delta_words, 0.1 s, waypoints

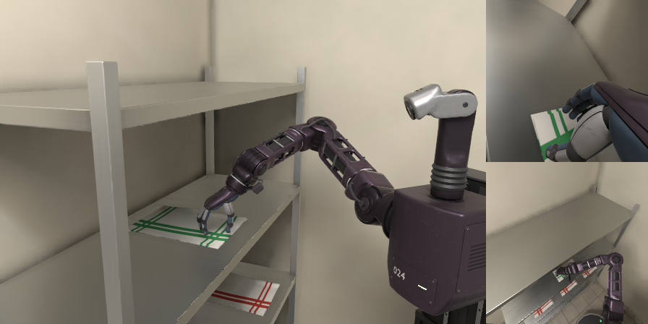R -66 415 956, -3 100 -1, -97 -3 -24, 46, tips 13 10 105, 18 69 105, 3 68 105, -10 69 102, -23 70 92. Camera 1552, 0 23 97, 100 -1 0

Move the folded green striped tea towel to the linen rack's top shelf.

R left 10 down 12 near 1 cw 1 close 1t500500500i500500500m500500500r500500500l500501500
